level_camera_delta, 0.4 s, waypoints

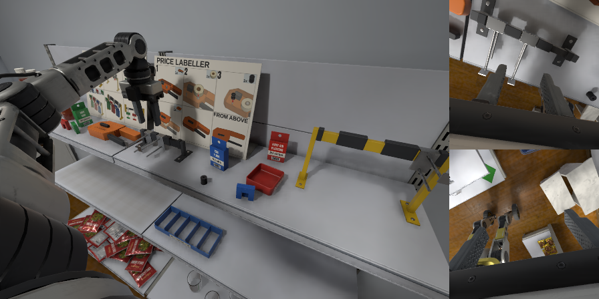R 519 133 -73, 0 100 0, 76 0 -65, 110. L -239 245 565, 1 100 2, 95 0 -33, 50. Base. Head 41 32. Camera 377, 0 53 85, 100 0 0

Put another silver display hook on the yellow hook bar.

R500500500 L438529525500518500500 B500500500
